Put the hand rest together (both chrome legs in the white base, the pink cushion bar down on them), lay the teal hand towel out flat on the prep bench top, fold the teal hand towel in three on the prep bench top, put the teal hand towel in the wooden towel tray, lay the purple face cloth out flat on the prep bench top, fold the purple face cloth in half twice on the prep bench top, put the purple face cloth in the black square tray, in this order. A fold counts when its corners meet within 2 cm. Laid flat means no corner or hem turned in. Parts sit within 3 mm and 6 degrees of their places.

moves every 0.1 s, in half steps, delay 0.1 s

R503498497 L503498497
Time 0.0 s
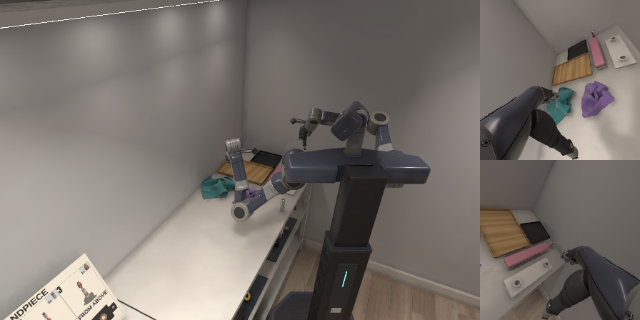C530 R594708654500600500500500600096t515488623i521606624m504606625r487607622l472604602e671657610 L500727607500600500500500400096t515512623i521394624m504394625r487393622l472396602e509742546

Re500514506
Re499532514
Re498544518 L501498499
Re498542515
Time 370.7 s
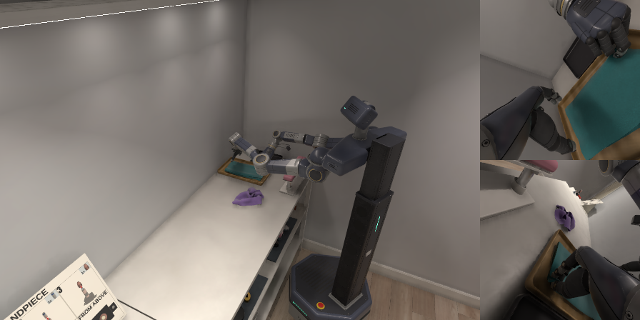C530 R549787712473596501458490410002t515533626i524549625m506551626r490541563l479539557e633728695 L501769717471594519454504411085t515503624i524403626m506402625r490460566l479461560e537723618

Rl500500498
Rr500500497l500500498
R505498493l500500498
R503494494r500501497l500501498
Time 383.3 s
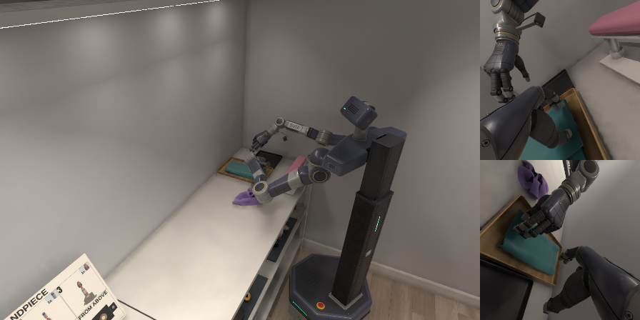C530 R536761733459586531433495426089t515495625i524599626m507599625r490540566l479539560e639724703 L543782698512596526460528413046t515484624i524423626m506423625r490459566l479461560e536746587

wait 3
L504500499
L504504499
L501506499
L501508499e500498503
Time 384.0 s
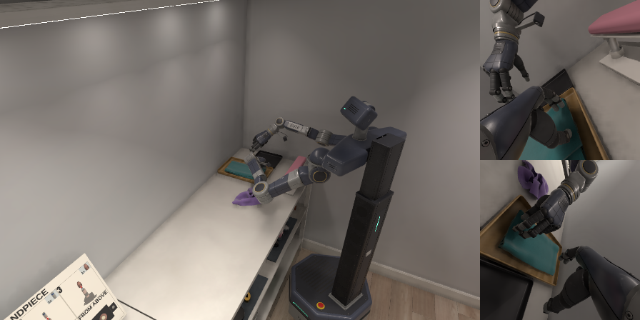C530 R536761733459586531433495426089t515495625i524599626m507599625r490540566l479539560e639724703 L543783698512596526460528413046t515484624i524423626m506423625r490459566l479461560e537746587

L503508497
L500506497
L499504496
L498502491t500501500
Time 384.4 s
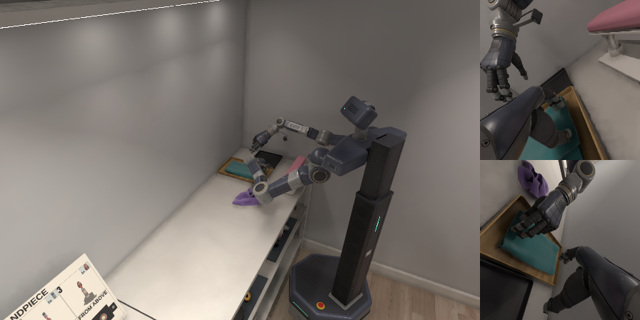C530 R536761733459586531433495426089t515495625i524599626m507599625r490540566l479539560e639724703 L543785697512596526460528413045t515483624i524423626m506423625r490459566l479461560e537746587

L496500490
L496500490
L498500491t499503501
L499500493
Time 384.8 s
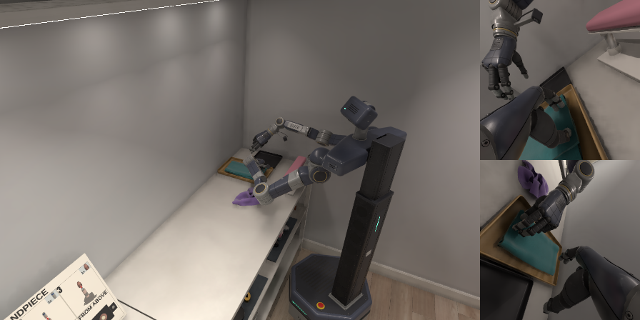C530 R536761733459586531433495426089t515495625i524599626m507599625r490540566l479539560e639724703 L542785696512596526461528413044t515482624i524423626m506423625r490459566l479461560e537747585

L499498493t499504501
L499498493
L500500494t500504500
Lt500504500
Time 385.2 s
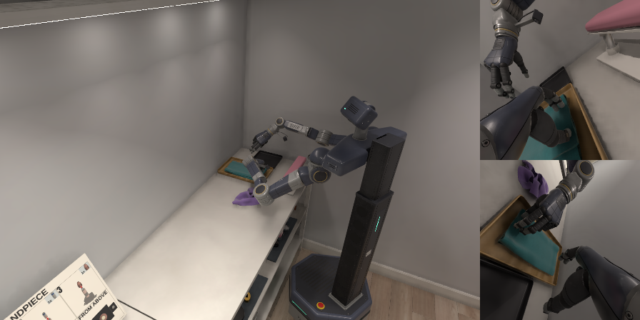C530 R536761733459586531433495426089t515495625i524599626m507599625r490540566l479539560e639724703 L541785694512596526460528413045t515483625i524423626m506423625r490459566l479461560e537747584

hold
hold
L501496499
L501492499t501504500
L501488499
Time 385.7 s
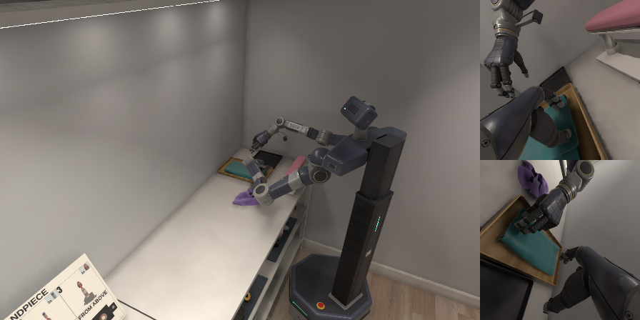C530 R536761733459586531433495426089t515495625i524599626m507599625r490540566l479539560e639724703 L541785694512596525460528413046t514484625i524423626m506423625r490459566l479461560e537747584

L501482499
L501484499t500501499
L503490500t500498500
Lt500497500
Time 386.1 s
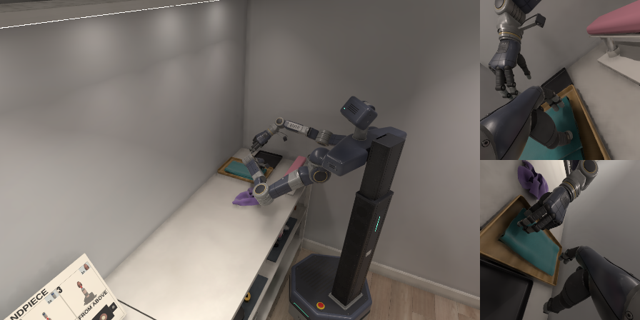C530 R536761733459586531433495426089t515495625i524599626m507599625r490540566l479539560e639724703 L541782694512596526460528413049t515487624i524423626m506423625r490459566l479461560e536746584

L503496500
hold
hold
L506500503499500501500t500504500i500496500m500496500
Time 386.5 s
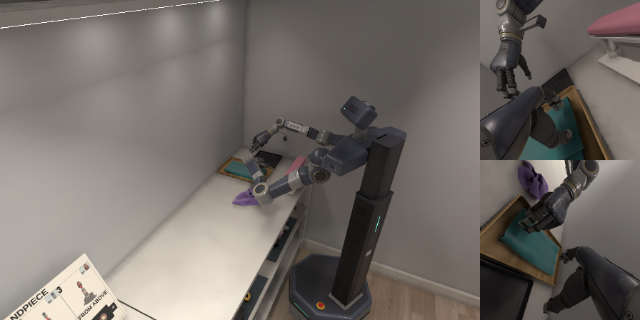C530 R536761733459586531433495426089t515495625i524599626m507599625r490540566l479539560e639724703 L541782694512596526460528413046t515484624i524423626m506423625r490459566l479461560e536746584

L505502506494500503500t500512500i500487500m500487500
L507502510491500505500t500518500i500481500m500481500
L509500516488502505500
L510500520487502506500e487466539
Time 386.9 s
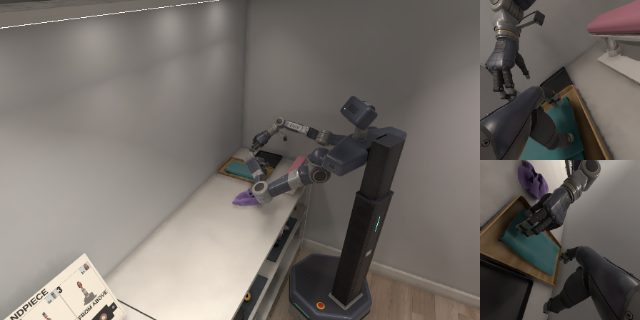C530 R536761733459586531433495426089t515495625i524599626m507599625r490540566l479539560e639724703 L541782695510597522460524412069t515495625i524411626m506411625r490459566l479461560e535744586

L510498520484502509500m500498500
L512498522484502509500
L513500523483502508500
L510502520484502506500
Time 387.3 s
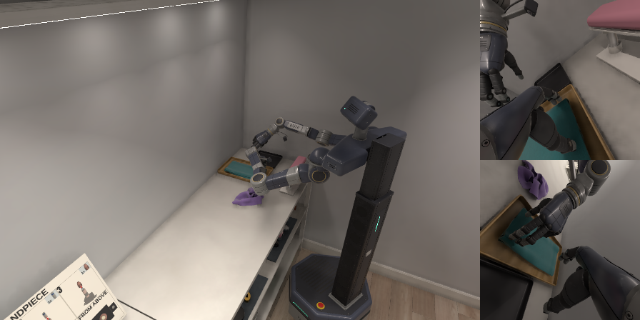C530 R536761734459586531433495426089t515495625i524599626m507599625r490540566l479539560e639724703 L543782700505599510457511410084t515503624i524403626m506404625r490459566l479461560e533736595

L509502516487502506500
L505502509
L504502502497500503500
hold
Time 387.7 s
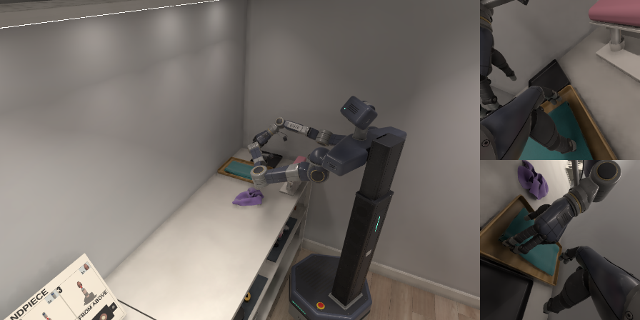C530 R536761734459586531433495426089t515495625i524599626m507599625r490540566l479539560e639724703 L544783703501600501456501410084t515503624i524403626m506404625r490459566l479461560e533732603

hold
hold
L503500500
L501502499
L500506494
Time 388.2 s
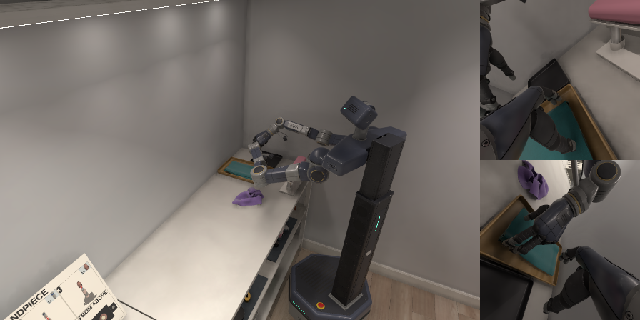C530 R536761734459586531433495426089t515495625i524599626m507599625r490540566l479539560e639724703 L544784703500600500456500410084t515503624i524403626m506404625r490459566l479461560e533732603

L498508491
L499510490
L498510489
L496510490499500501500
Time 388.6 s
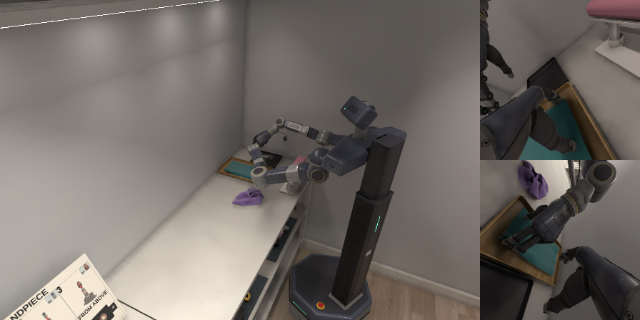C530 R536761734459586531433495426089t515495625i524599626m507599625r490540566l479539560e639724703 L543786702500600500456500410084t515503624i524403626m506404625r490459566l479461560e533733602

L498510491
L499508493
L500506494
hold
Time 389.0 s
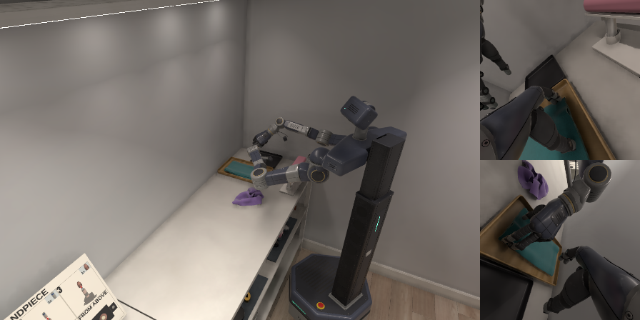C530 R536761734459586531433495426089t515495625i524599626m507599625r490540566l479539560e639724703 L543788700500600500456500410083t515502625i524403626m506403625r490459566l479461560e533734601

Lt500502500i500501500
hold
Li499501499
Lt500508499i499495500m500495500
Lt500512498i499490499m500490500
Lt500513497i500491499m500489500
Lt500509497i500497499m500495500
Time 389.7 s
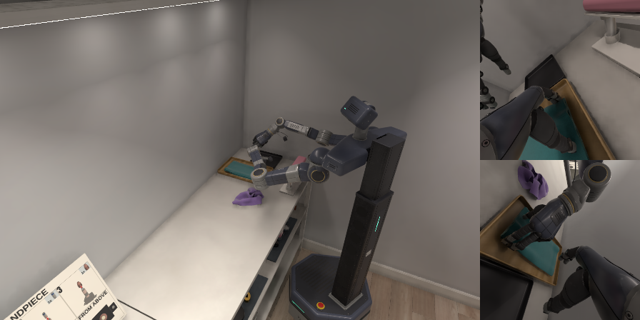C530 R536761734459586531433495426089t515495625i524599626m507599625r490540566l479539560e639724703 L543788700500600499456499410094t515507624i523398625m506399625r490459566l479461560e533734601

Lt500505498m500500499
Li501501500m500502500
Lt501501499
Lt501500500
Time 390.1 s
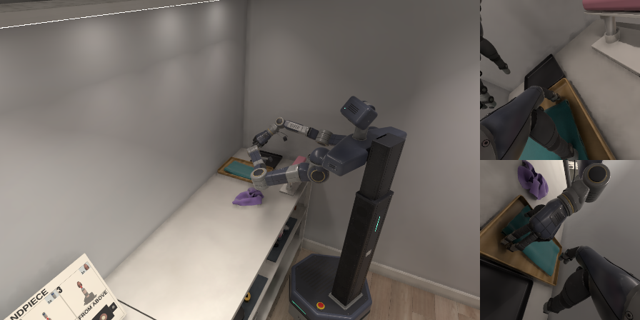C530 R536761734459586531433495426089t515495625i524599626m507599625r490540566l479539560e639724703 L542788700500600499456499410096t514515622i523398626m506394625r490459566l479461560e533735601

Lt501499500i500496499
Lt502498501
Lt503497501
Lt503497501
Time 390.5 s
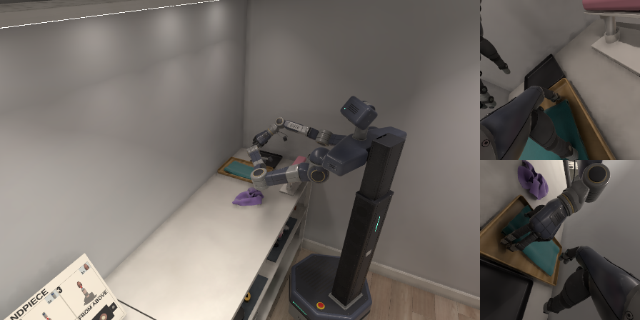C530 R536761734459586531433495426089t515495625i524599626m507599625r490540566l479539560e639724703 L542788700500600499456499410096t515514622i524397625m506395625r490459566l479461560e533735601

Lt503496501
Lt503496501
hold
L503498500501500499500t503497501
L503496500506500497500t503497501
L503496500510500496500
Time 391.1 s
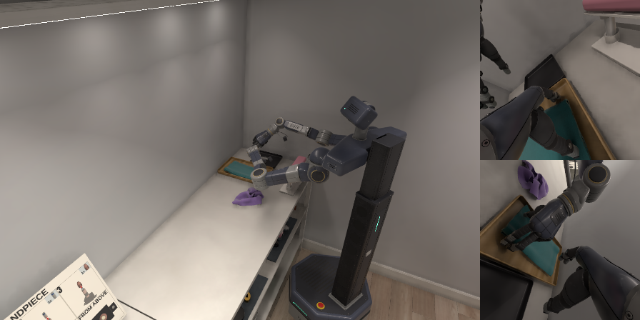C530 R536761733459586531433495426089t515495625i524599626m507599625r490540566l479539560e639724703 L542788700500600500456500410096t518512623i524396625m506395625r490459566l479461560e533735601

L503494497510500496500t502497501
L503494497512500495500
L504494502512500495500t502497500
L503496503512500495500
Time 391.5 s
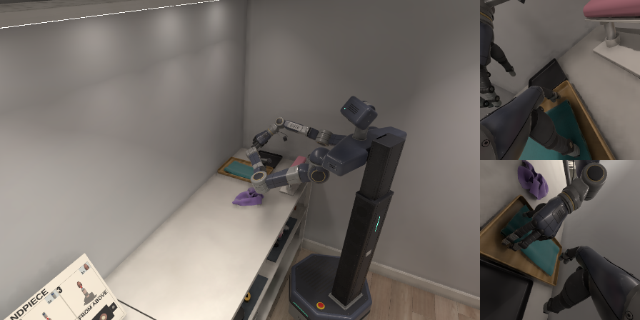C530 R536761733459586531433495426089t515495625i524599626m507599625r490540566l479539560e639724703 L542787700503600508456508411096t519511623i524396625m506395625r490459566l479461560e534737597

L507496507509500495500t501497500
L509496513507500496500t501497501e503504506
L509498513507500496500t500496501
L508498512506500497500t499497501
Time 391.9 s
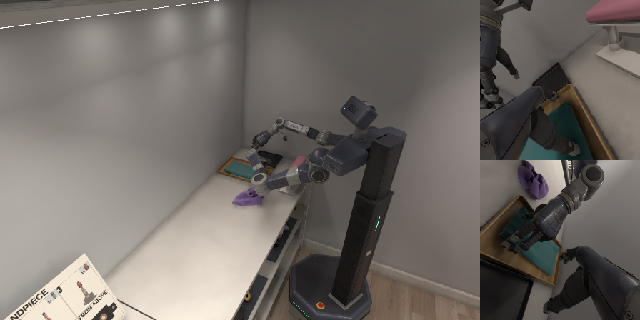C530 R536761733459586531433495426089t515495625i524599626m507599625r490540566l479539560e639724703 L544786702507599513456515411096t520510622i524396625m506395625r490459566l479461560e534740597

L505498509504500499500t500497501
L504498504t499497501
L503498503
Lt500497501
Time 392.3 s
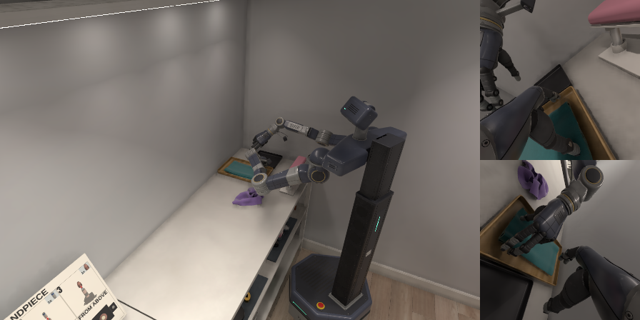C530 R536761733459586531433495426089t515495625i524599626m507599625r490540566l479539560e639724703 L544786704508599515456517412096t520510622i524396625m506395625r490459566l479461560e535740597

Lt500498501
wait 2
L503496500
L503488500
L504476499t500498500
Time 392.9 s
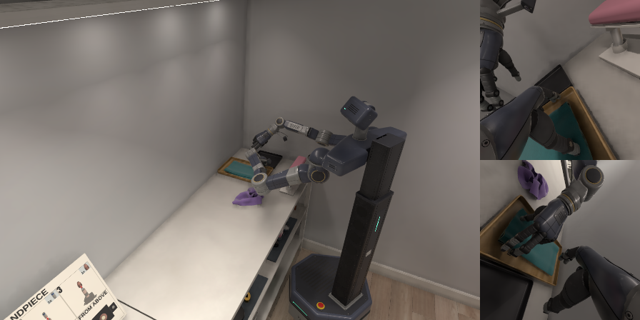C530 R536761733459586531433495426089t515495625i524599626m507599625r490540566l479539560e639724703 L544785704508599515456517412096t520509623i524396625m506395625r490459566l479461560e535740598

L502466496
L497464484500498500500t498502501
L493468471t497503501
L491478463499496501500t497503500e492486470
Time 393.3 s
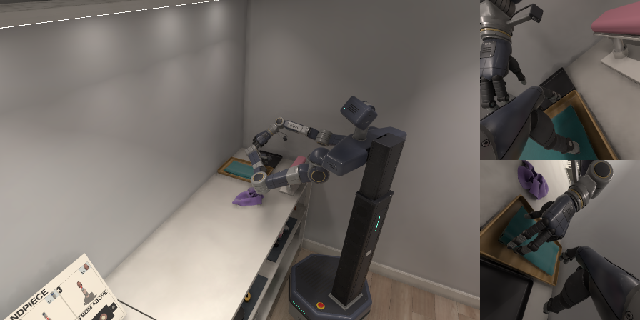C530 R536761734459586531433495426089t515495625i524599626m507599625r490540566l479539560e639724703 L544779703508599515457517412096t520508623i524396625m506395625r490459566l479461560e534738596

L487486458496496501500t497501500
L485488454
L487490453496498501500
L485488451497496503500
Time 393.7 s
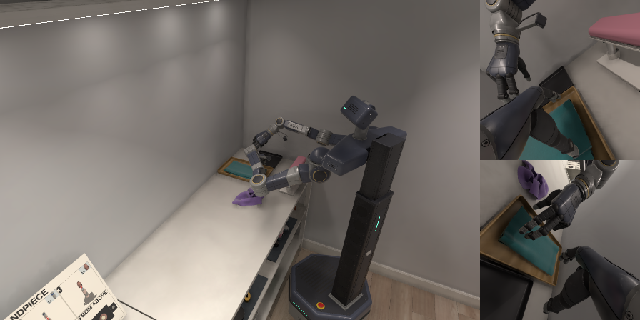C530 R536761733459586531433495426089t515495625i524599626m507599625r490540566l479539560e639724703 L541776693507599514458515410096t516510624i524396625m506395625r490459566l479461560e532736588

L484486450497496503500
L483484451e496490463
L481484452496498501500
L481486455496496501500
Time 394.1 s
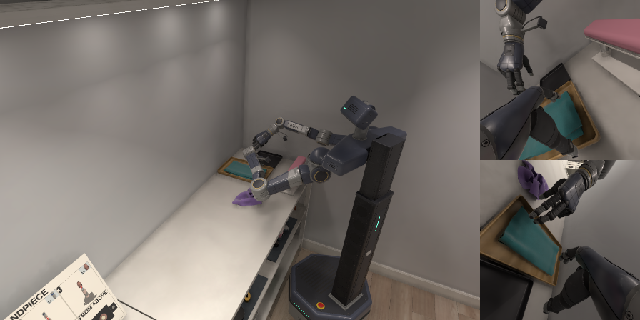C530 R536761733459586531433495426089t515495625i524599626m507599625r490540566l479539560e639724703 L536773683505599512461513409096t515510624i524396625m506395625r490459566l479461560e532735578

L484486458497496500500
L486488461497498500500
L490488466496498501500
L494490476
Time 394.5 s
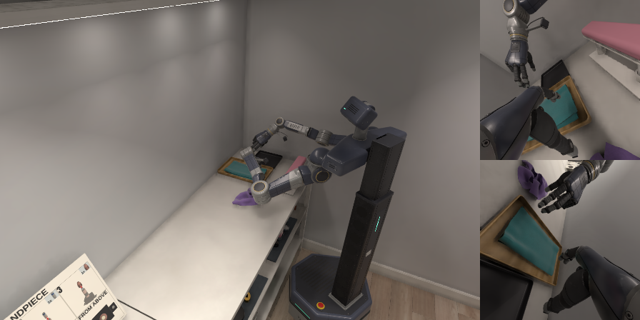C530 R536761733459586531433495426089t515495625i524599626m507599625r490540566l479539560e639724703 L532770673504599510463511408096t515511624i524396625m506395625r490459566l479461560e532734570

L497494484
L500496492
hold
hold
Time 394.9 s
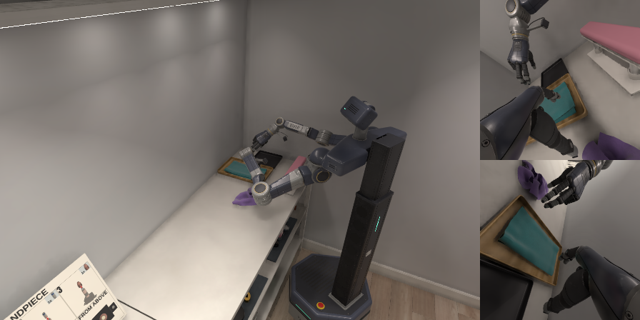C530 R536761733459586531433495426089t515495625i524599626m507599625r490540566l479539560e639724703 L531769669504600509463509407096t515511624i524396625m506395625r490459566l479461560e533733567

L504500502t500495501i500503501m500502500
L505500506t500486501i500511501m500511500e497494506
L509504513503500500500t499486501i500512501m500512500
L512508519t499489500i500509499m500512500
L513510523504502499500t500491500i500508499m500512500
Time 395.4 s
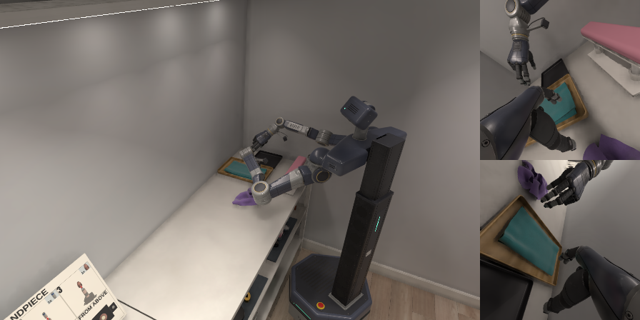C530 R536761733459586531433495426089t515495625i524599626m507599625r490540566l479539560e639724703 L531769671504599509464510407079t515499625i523406626m506404625r490459566l479461560e532733568

L516508526t500490500i500510500m500512500
L516508526504502499500t500490500i500512500m500512500
L516510526506502497500t500499500i500501500m500501500
L516510526506502497500t500494499i500502499m500502499r500500498l500500498
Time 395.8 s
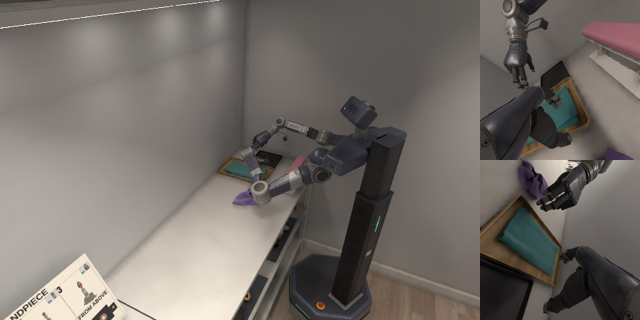C530 R536761733459586531433495426089t515495625i524599626m507599625r490540566l479539560e639724703 L534772676505599512462513408054t515487625i523418626m506418625r490459566l479461560e532735572

L517510528504502499500t500498500i500503500m500503500r500501500l501500500
L516510526504502499500e499504523
L516508526504502499500t500498500i500502500m500502500r500500501l500500501
L516508526504502499500t500492499i500504500m500504499r500499498l500500499
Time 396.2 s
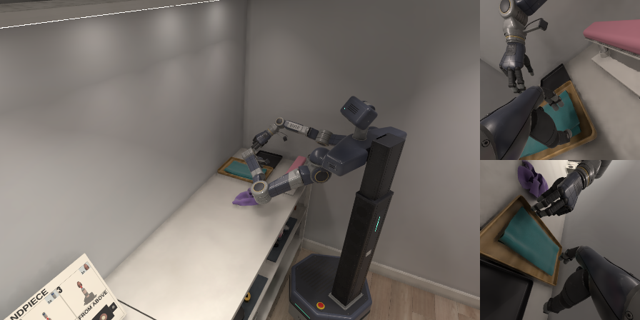C530 R536761733459586531433495426089t515495625i524599626m507599625r490540566l479539560e639724703 L537774683507599515461517409047t515484625i523421625m506422625r490460566l479461559e533738577

L516510526504502499500t500500499i500501500m500501500r500499500l500501500
L514514525504502499500t500502500m500499500r500500501
L513520520504502499500l500500501
L509524513503500500500m500499500
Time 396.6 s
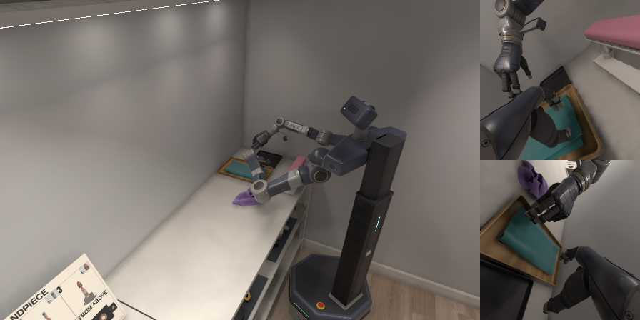C530 R536761733459586531433495426089t515495625i524599626m507599625r490540566l479539560e639724703 L540777689509598518460520411043t515482624i523424625m506424625r490459566l479461559e533740581

L507522507
L503516503
L503510500
hold
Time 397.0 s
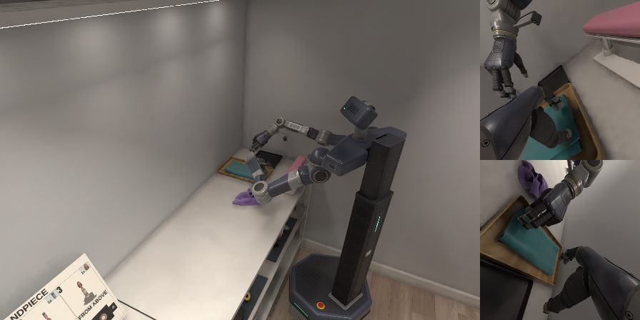C530 R536761733459586531433495426089t515495625i524599626m507599625r490540566l479539560e639724703 L541782691509598519460521411046t515484624i523423625m506423625r490460566l479461560e535743583

hold
hold
L501500499
hold
L503504500
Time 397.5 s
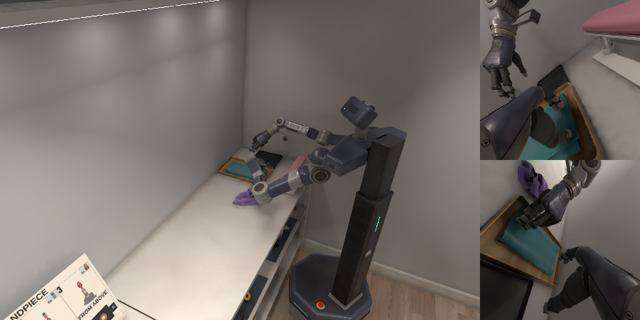C530 R536761733459586531433495426089t515495625i524599626m507599625r490540566l479539560e639724703 L541783691509598519460521411046t515484624i523423625m506423625r490460566l479461560e535744583

L503510500
L503512500
L501512499e500500503
L499510496
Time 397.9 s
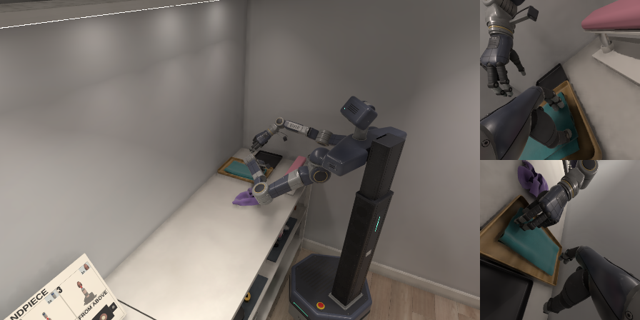C530 R536761733459586531433495426089t515495625i524599626m507599625r490540566l479539560e639724703 L541785691509598519460521411046t515484624i523423625m506423625r490460566l479461560e536745583

L496506490
L496504487
L496502487t500503500
L495502488t500504500
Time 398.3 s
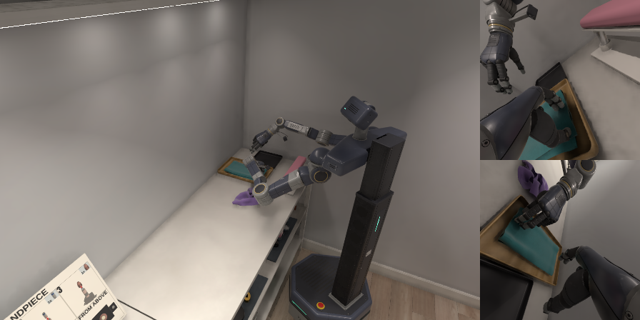C530 R536761733459586531433495426089t515495625i524599626m507599625r490540566l479539560e639724703 L540786689509598519460521411042t515480624i523423625m506423625r490460566l479461560e536745581

L495502488t500505500
L494502487t500506501
L492500488t500506501
L493500490t500506501
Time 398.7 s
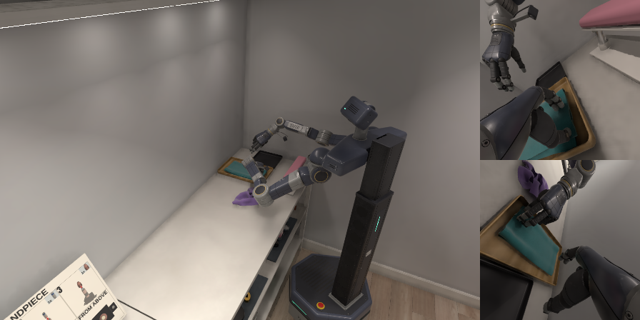C530 R536761733459586531433495426089t515495625i524599626m507599625r490540566l479539560e639724703 L538786687509598519460521411043t515482624i523423625m506423625r490460566l479461560e536745580

L495500488t500506500
L498500491
L497502494t499506500
Lt499506501
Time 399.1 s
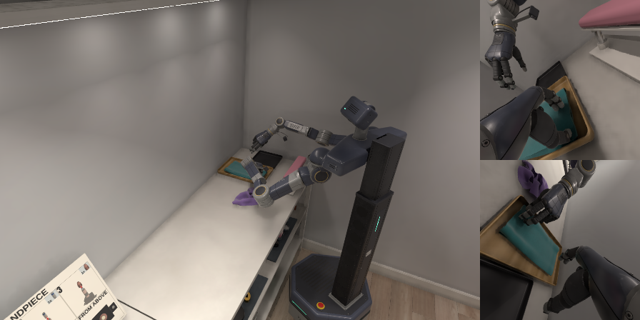C530 R536761733459586531433495426089t515495625i524599626m507599625r490540566l479539560e639724703 L537786685509598519460521411046t515484624i523423625m506423625r490460566l479461560e536745578

hold
hold
R503498494t500507500i500493500m500492500 L501494499
R503496489t500511500i500489500m500488500 L501486499
R504496483496498498500m500488500 L500472497
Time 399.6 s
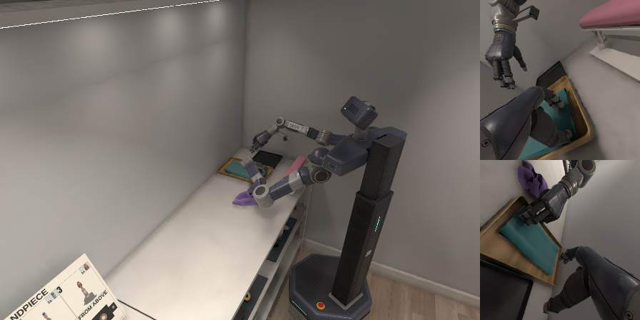C530 R536761733459586531433495426086t515496625i524597626m507598625r490540566l479539560e639724703 L537786685509598519460521411047t515485625i523423625m506423625r490460566l479461560e536745578

R505494476494498497500t500509500i500491500m500488500 L499460493t500501500e489478497
R504490469494496497500t500510500i500490500m500489500 L493456480499494501500t500497499
R506492468493496495500t500510500i500490500m500495500 L486456464496490501500t500496499
R505490463493496495500i500497500m500496500 L480462456493490501500t500496499
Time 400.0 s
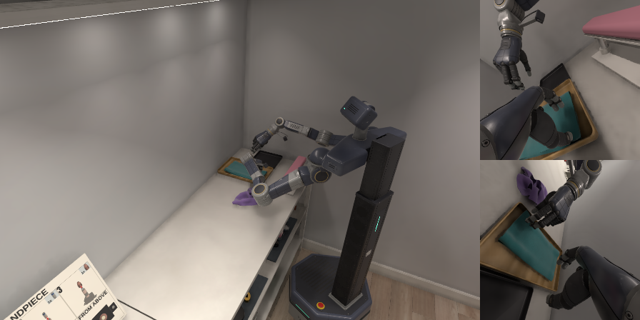C530 R536761728460588527435494425058t515509625i524584626m506581626r490540566l479539560e640725703 L536778683508598519461520410050t515488625i523423625m506423625r490460566l479461560e534741576

R505490463493496495500t500502500i500497500 L475468455493490501500
R505494466493496495500t500499500m500499500 L475470455494488503500
R502496466494498497500t500504499i500495499m500497499r500500499l500500499 L475468455494488503500e498472464
R502498466494500497500t500501500i500499500m500499500r500499500l500500499 L475466455494488503500
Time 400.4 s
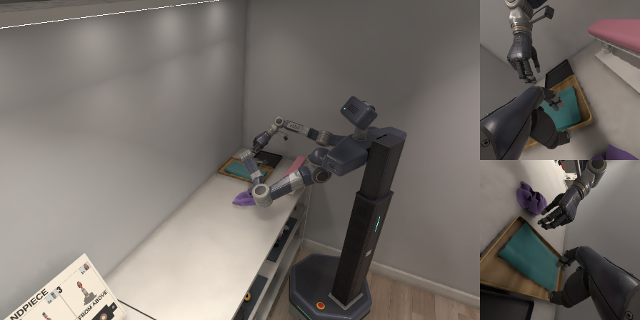C530 R536759721463590522437492423048t515515625i524578626m506578626r490540566l479539560e639725703 L530771673505599515469516406046t515484624i523423625m506423625r490460566l479461560e534737568

R503500465494500497500t500501500r500499500l500500499 L477466456493490501500
R503500465494498497500i500502500m500501500r500500501l500500501e503502500 L478468455493490501500
R505502466496498498500l500500501 L477472454494488503500
R505500466496498498500 L476478449496488501500e510484464
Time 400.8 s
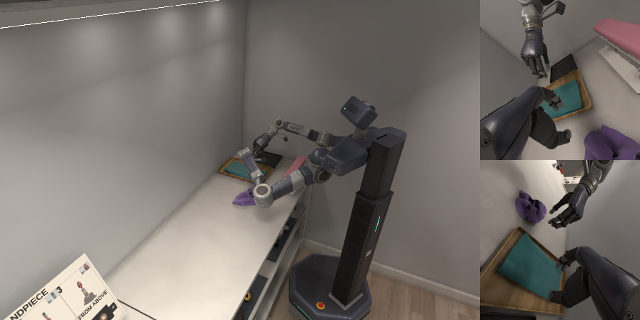C530 R536759713465592518437491423045t515516625i524577626m506577625r490540566l479539559e640727703 L524764663503599511477511403046t515484624i523423625m506423625r490460566l479461560e534731560

R505498463494498497500 L476480446497488500500
R505498463494498497500 L477482445500486500500
R505500466494500497500 L479486447500486500500
R505498466494500497500 L479486447500486500500e519494461
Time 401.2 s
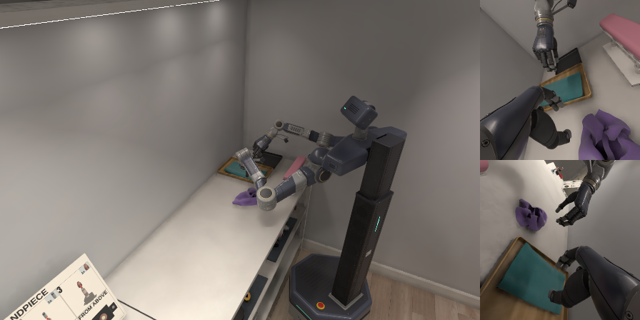C530 R536760705467593514438489423046t515516625i524577625m506577625r490540567l479539560e641728703 L518760651501600509487509401046t515484624i523423625m506423625r490460566l479461560e537729551

R505500463494498497500 L479486447500486500500
R503500465494498497500 L479484447500486500500
R502498469496498498500 L479484447500488500500
R501500472496500498500 L480486451499488501500
